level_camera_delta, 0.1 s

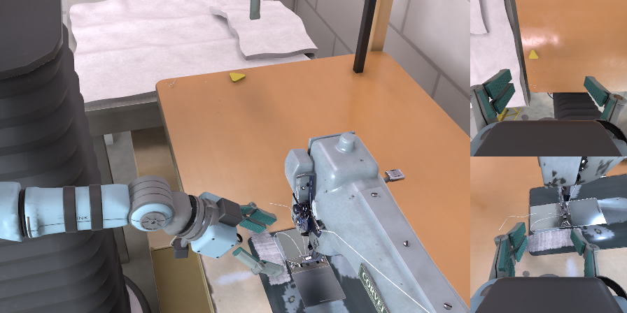R 56 660 545, 75 63 20, 17 11 -98, 80. L 24 465 1030, 0 100 0, 25 0 -97, 120. Camera 1442, 0 65 76, 100 0 0

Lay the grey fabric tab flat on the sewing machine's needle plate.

R504501490500501498499 L500500500
